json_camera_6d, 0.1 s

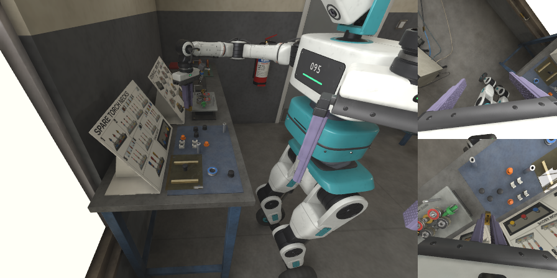R -102 -169 931, 0 81 59, -62 46 -64, 15. L 204 77 270, -1 81 59, -84 -33 44, 128. Base. Camera 542, 1 -81 -59
{"right": {"position": [-0.102, -0.169, 0.931], "rotation": [0.785, 0.365, -0.501, -0.620, 0.458, -0.637], "gripper": 0.015}, "left": {"position": [0.204, 0.077, 0.270], "rotation": [-0.549, 0.486, -0.679, -0.836, -0.328, 0.441], "gripper": 0.128}, "base": [0.000, 0.000, 0.000]}

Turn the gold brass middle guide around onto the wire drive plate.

{"right": {"position": [-0.098, -0.183, 0.930], "rotation": [0.671, 0.436, -0.599, -0.741, 0.391, -0.546], "gripper": 0.009}, "left": {"position": [0.204, 0.077, 0.270], "rotation": [-0.551, 0.485, -0.679, -0.835, -0.328, 0.442], "gripper": 0.128}, "base": [0.000, 0.000, 0.000]}
